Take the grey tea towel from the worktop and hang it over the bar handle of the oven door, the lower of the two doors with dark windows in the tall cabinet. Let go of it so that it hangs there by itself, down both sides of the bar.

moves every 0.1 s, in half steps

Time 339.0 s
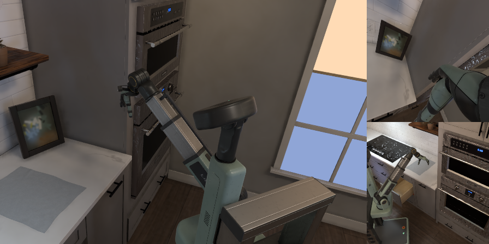C528 R447662565500600500452500588096t515488623i521606624m504606625r487607622e480627534

R501498502
R497502499
R494506496500498500500
R486518486500494500500t500501500i500499500m500499500r500499500
R476530477500492500500r500499500
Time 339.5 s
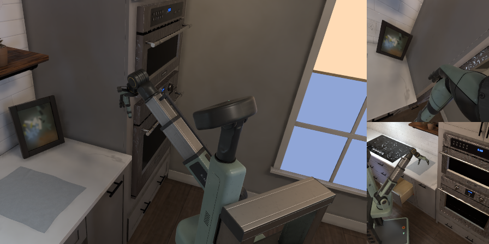C528 R446663564500600500451500587096t515488623i521605624m504606625r487606622e480628533

R463546463500488500500t500503501i500498501m500497500r500498500
R449560451500484500500i500498501m500497500r500497500
R437570440500480500500
R430580432498478501500t500502500r500500499
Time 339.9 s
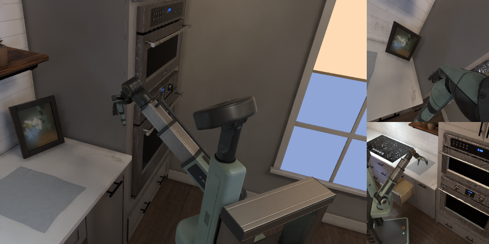C528 R438672557501600500444500583096t515491624i521603625m504603625r488603622e475636528

R427582429498476501500t500502501r500498500
R425586425498476501500t500506501i500498500m500498500r500497500
R425586425499476503500t500502500i500501500
R425586425501476502500i500498500m500497500r500498500
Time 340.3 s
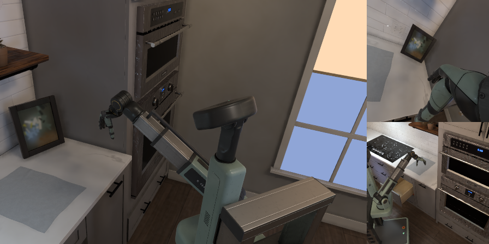C528 R426686545501600500434501575091t515496625i521601625m504601625r488600621e467648520

R425586425501476502500t500501500m500499500r500498500
R426586427498474501500t500508501i500494501m500497500r500497500
R426586427498474501500t500502500i500498500m500497500
R426586427498476501500t500501500m500499500r500497500
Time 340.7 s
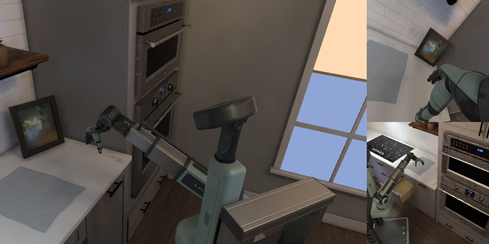C528 R413700533501600500424500565083t515500625i521597626m504598625r488598621e459660512

R425586425499476503500t500508500i500496500m500497500
R425586425499476503500t500500499i500499500m500497500r500498500
R425586425499476503500t500498500i500499500m500499500r500498500
R426586427500476500500t500503500i500498500m500497500r500497500
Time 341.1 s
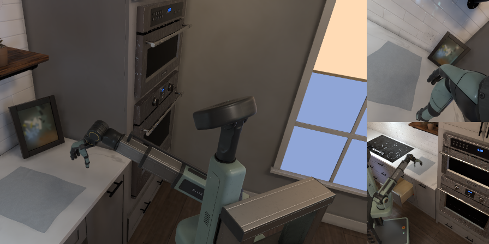C528 R401715521500600500416500554080t515501625i521595626m504596625r488595621e450672505

R426586427500476500500t500501500i500500499m500498500r500498500
R425586425498476501500i500498499m500496500r500498500
R428584429499476503500i500499500m500499500r500498500
R431580430499476503500t500506500i500497501m500498500r500497500
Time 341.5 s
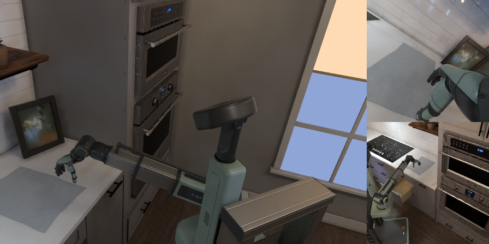C528 R388729508501600500409500542076t515502625i521593625m504592625r488592621e439684497

R439572440498480501500t500501500i500497500m500498500
R446560448498482501500t500502500i500498500
R460546462498488501500t500506500i500495500m500497500
R473532474501490502500t500499500i500499500m500498500
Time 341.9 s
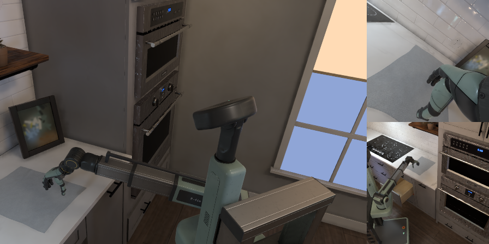C528 R379740499500600500405500532068t515506625i521589626m504590625r488590621e431693492

R484518485t500503500i500498500m500498500
Rt500496500i500501500m499500500
Ri500501500m500501500
R501498502m500501500
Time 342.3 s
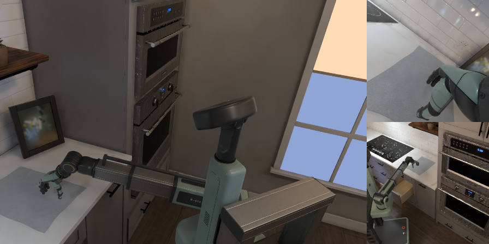C528 R377743497500600500405500530069t515505625i521589626m504589625r488590621e429695491

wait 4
R503496503
hold
hold
R501498504
hold
hold
hold
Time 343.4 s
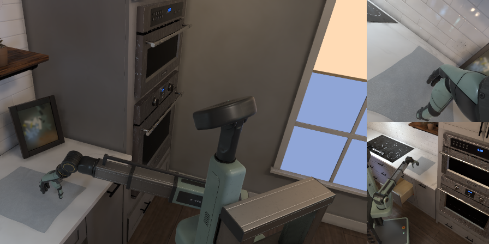C528 R377742497500600500405500530070t515504625i521589626m504590625r488590621e430695491

R501504502
R503514501
R503530501
R503544503
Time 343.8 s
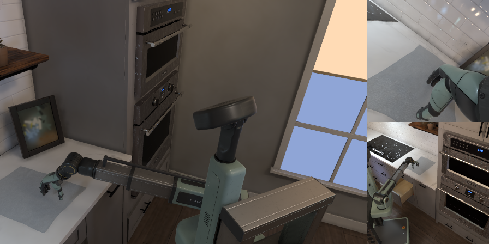C528 R377745497500600500405500530070t515504625i521589626m504590625r488590621e430697491

R503546503
R503544503
R503538501
R501532502i500499500m500498500r500498500
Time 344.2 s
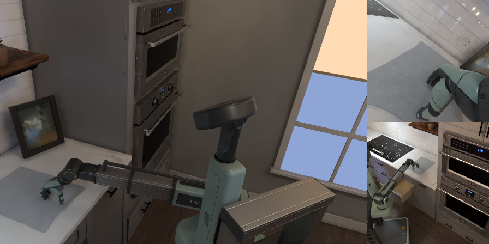C528 R377753497500600500405500530070t515504625i521589626m504590625r488590621e430703491

R501528502t500503500i500496500m500495500r500495500
R501522502m500495500r500495500
Ri500496500m500495500r500495500
R501512502t500504500i500496500m500495500r500495500
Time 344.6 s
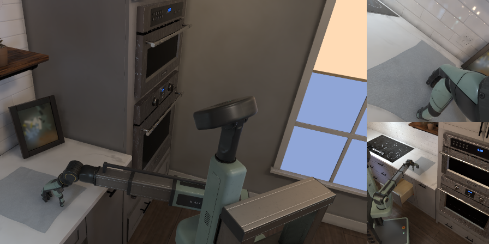C528 R377755497500600500405500530065t515505625i521585626m504584625r488584621e430706491

Ri500496500m500495500r500495500
Ri500495500m500495500r500495500
Rt500505500m500495500r500495500
Ri500495500m500495500r500495500
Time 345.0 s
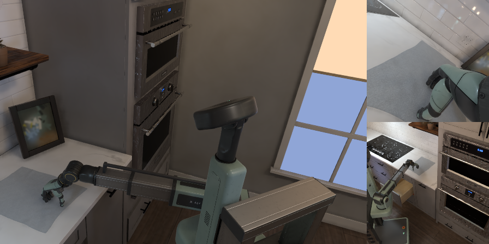C528 R377755497500600500405500530061t515505624i521583625m504579625r488577621e430706491

Rt500506500i500495500m500496500r500495500
R501508504i500495500m500496500r500495500
R501504504t500507500i500495500m500496500r500495500
R501502504i500495500m500496500r500495500
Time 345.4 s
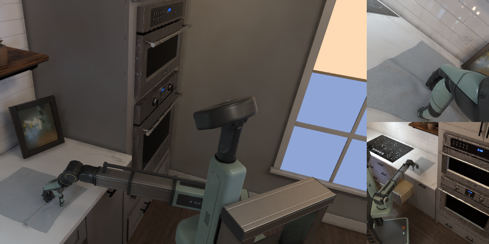C528 R377755497500600500405500530054t514508624i521579625m504575625r488571621e430706491

Rt500507500i500495500m500496500r500496500
Rt501507500i500495500m500496500r500496500
Rt501506500i500495500m500496500r500496500
Rt500506500i500495500m500496500r500496500
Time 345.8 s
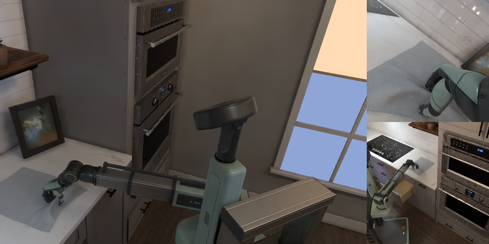C528 R377755497500600500405500530043t515514624i521573625m504570625r488565621e430706491

Rt500506500i500495500m500496500r500496500
Rt500506500i500495500m500496500r500496500
Rt500506500i500495500m500496500r500496500
Rt500506500i500495500m500496500r500496500
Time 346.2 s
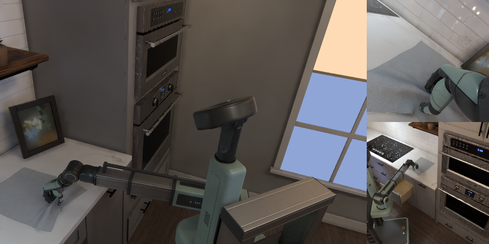C528 R377755497500600500405500530032t515519624i521568625m504565625r488560621e430706491

Rt500506500i500495500m500496500r500495500
Rt500506500i500495500m500496500r500495500
Rt500506500i500495500m500496500r500495500
R501502502t501506500i500494500m500496500r500495500
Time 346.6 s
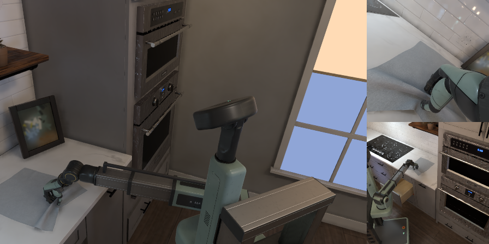C528 R378755497500600500405500530021t514525624i521562626m504559625r488554622e430706491

Rt501506500i500494500m500496500r500495500
Rt500506500i500494500m500495500r500495500
Rt500506500i500494500m500495500r500495500
Rt500506500i500494500m500495500
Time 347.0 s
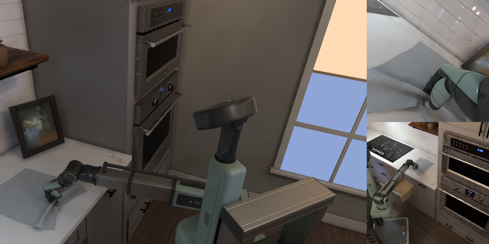C528 R377755497500600500405500530007t515532624i521555626m504553625r488548622e430706491

Rt500506500i500493499m500495500
Rt500506500i501493499m500495500
Rt500506500m500495500
Rt500506500
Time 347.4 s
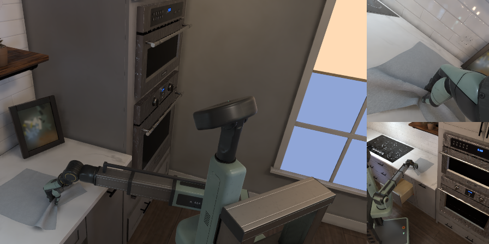C528 R378754497500600500405500530000t515536625i522549625m504548626r488547622e430706491

Rt501508498i499496499m500498499
Rt502521492i498489495m501494496
Rt504531486i497482492m501490495
Rt504534484i497480490m501489495
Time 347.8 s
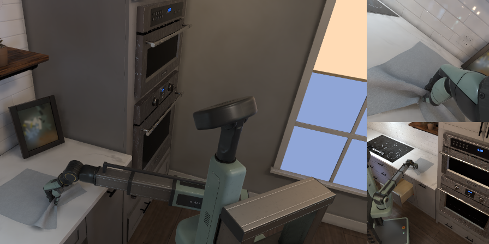C528 R377755497500600500405500530000t515538625i522549625m504547625r488547622e430706491

R501500502
R502492506
R503480507
R503458514
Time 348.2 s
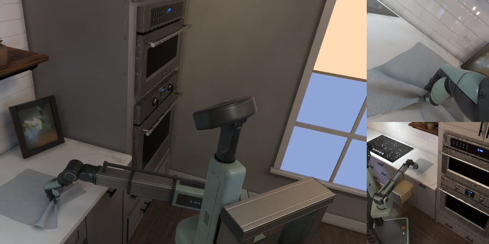C528 R377753498500600500405500530000t515538625i522549625m503546626r488547622e430705491

R505434519
R508408527
R510388533
R511374536
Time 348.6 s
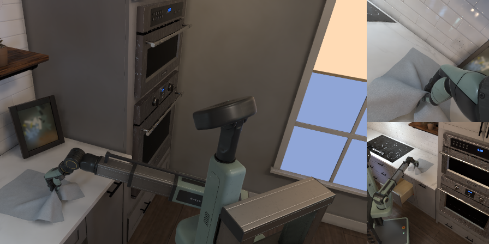C528 R379739502500600500405500530000t515538625i522549625m503546626r488547622e431694494

R510368539
R511364541
R512366543501500502500
R514370544504500516500
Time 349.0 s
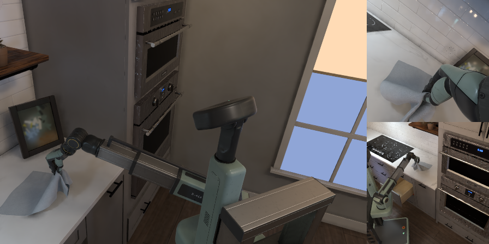C528 R380717508499600501405499530000t515538625i522549625m503546626r488547622e432676500

R517376545509500529500
R522376547511498541500
R523374551512498544500
R523372556513498546500
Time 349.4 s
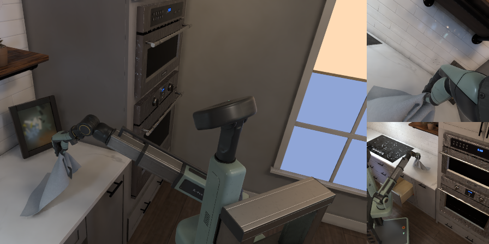C528 R382697516478597506407477528000t515538625i522549625m503546626r488547622e442664504

R523372556514500548500
R523372556514500548500
R523372556514500548500
R522374554516498548500
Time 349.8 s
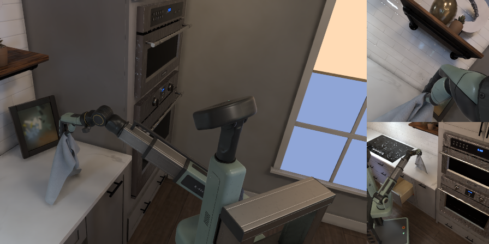C528 R385676525454588513416452525000t515538625i522549625m503546626r488547622e453656509

R520382552515498546500
R518398547513500540500
R515416539510500533500
R511438528507500525500
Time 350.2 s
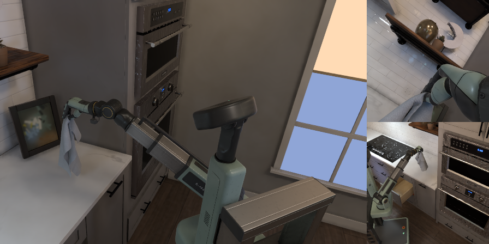C528 R387659532436575519428434521000t515538625i522549625m503546626r488547622e461652514

R508458521504500518500
hold
hold
hold
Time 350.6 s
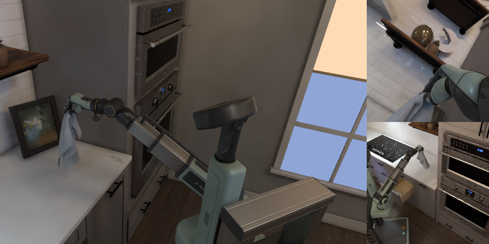C528 R387655533432571520432429520000t515538625i522549625m503546626r488547622e462651516

hold
hold
hold
Rm502491494
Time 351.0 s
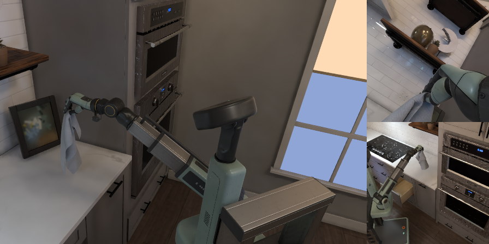C528 R387655533432571520432429520000t515538625i522549625m503546626r488547622e462651516

hold
hold
hold
hold
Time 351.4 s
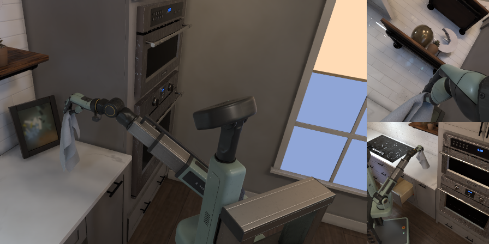C528 R387655533432571520432429520000t515539625i522549625m504547626r488547622e462651516

hold
hold
hold
hold
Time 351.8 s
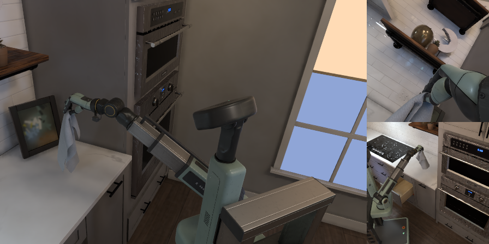C528 R387655533432571520432429520000t515539625i522549625m504547626r488547622e462651516

hold
hold
hold
hold
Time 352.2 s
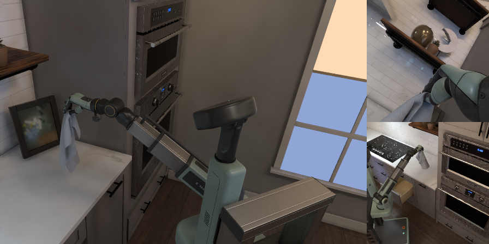C528 R387655533432571520432429520000t515539625i522549625m504547626r488547622e462651516

hold
hold
hold
hold
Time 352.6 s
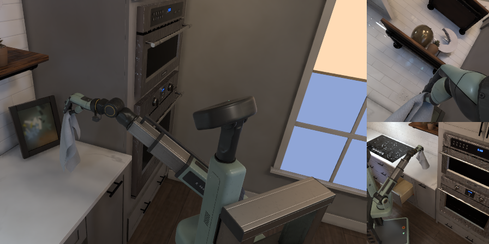C528 R387655533432571520432429520000t515539625i522549625m504547626r488547622e462651516

hold
hold
hold
hold
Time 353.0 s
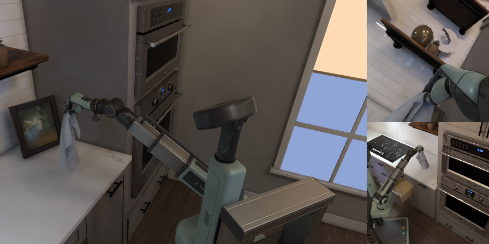C528 R387655533432571520432429520000t515539625i522549625m504547626r488547622e462651516

hold
hold
hold
hold
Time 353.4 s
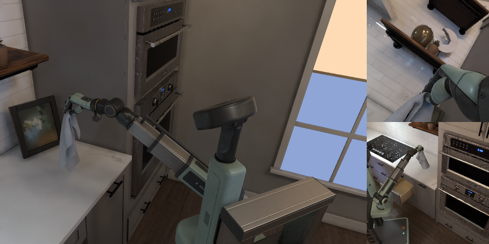C528 R387655533432571520432429520000t515539625i522549625m504547626r488547622e462651516

hold
hold
hold
hold
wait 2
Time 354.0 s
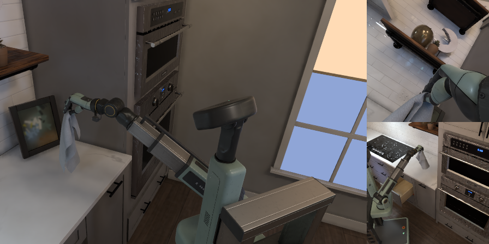C528 R387655533432571520432429520000t515539625i522549625m504547626r488547622e462651516

hold
hold
hold
hold
hold
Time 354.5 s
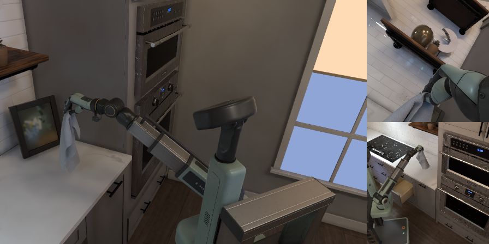C528 R387655533432571520432429520000t515539625i522549625m504547626r488547622e462651516

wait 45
R509496507
R519496512501500502500
R539494524501500504500
R558494534502500506500
